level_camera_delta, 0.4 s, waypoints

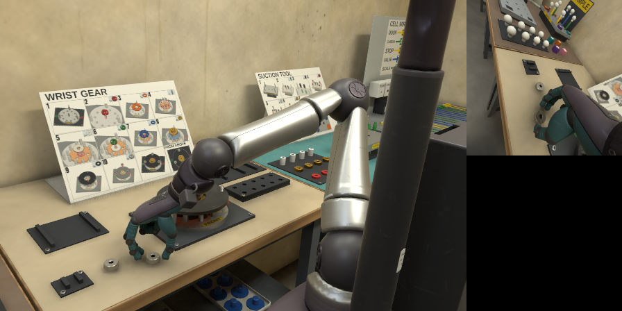R -142 467 691, 0 100 0, -100 0 6, 38, tips 15 20 124, 23 74 125, 7 73 125, -10 40 66, -21 39 59. Base. Camera 1338, 2 34 94, 100 -5 0

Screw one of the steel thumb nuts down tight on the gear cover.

R500505500500500500501t500500501i500500501m500501501r500500501l500500500 B500500500
